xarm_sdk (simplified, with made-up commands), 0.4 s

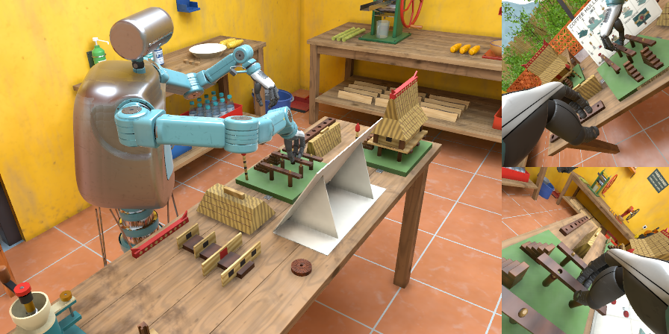R 593 -32 856, 1 0 -100, 72 69 1, 13, tips 15 31 124, 24 59 126, 6 59 125. L 548 294 936, 0 0 -100, -79 61 0, 27, tips 16 -26 124, 24 -68 126, 6 -68 125. Base. Camera 271 -1427 1641, 10 86 -50, 99 -14 -5
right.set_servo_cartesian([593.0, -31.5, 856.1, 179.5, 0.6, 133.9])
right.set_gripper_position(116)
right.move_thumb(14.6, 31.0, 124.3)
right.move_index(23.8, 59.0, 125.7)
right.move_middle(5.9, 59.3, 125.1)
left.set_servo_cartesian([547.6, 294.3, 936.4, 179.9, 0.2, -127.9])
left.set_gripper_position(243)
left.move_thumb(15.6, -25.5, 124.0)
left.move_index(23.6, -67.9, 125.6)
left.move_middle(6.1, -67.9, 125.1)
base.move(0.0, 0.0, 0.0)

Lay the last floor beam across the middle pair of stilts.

right.set_servo_cartesian([592.8, -32.5, 846.5, 179.4, 0.6, 133.9])
right.set_gripper_position(2)
right.move_thumb(16.0, 44.8, 120.8)
right.move_index(22.5, 52.5, 123.4)
right.move_middle(5.6, 52.7, 122.2)
left.set_servo_cartesian([547.8, 294.2, 936.4, 179.9, 0.2, -127.9])
left.move_thumb(15.8, -26.1, 123.9)
left.move_index(23.6, -68.0, 125.6)
left.move_middle(6.0, -67.5, 125.0)
